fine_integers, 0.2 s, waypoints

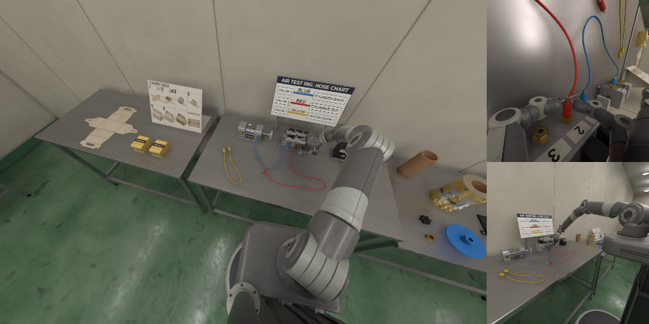R 736 -33 48, 5 70 -71, 7 71 70, 16, tips 0 -22 157, 30 126 156, 0 18 160, -30 126 156. Base. Camera 10 170 889, 55 11 -83, 19 -98 0
73641,-3296,4849,1297,28793,11874,1642,0,-2217,15699,3034,12601,15551,0,1755,15957,-3034,12627,15553,0,0,0

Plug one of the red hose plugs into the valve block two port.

73674,-3298,4884,1298,28781,11876,2820,0,-2617,15805,3034,12557,15576,0,2455,16057,-3034,12600,15582,18,0,0
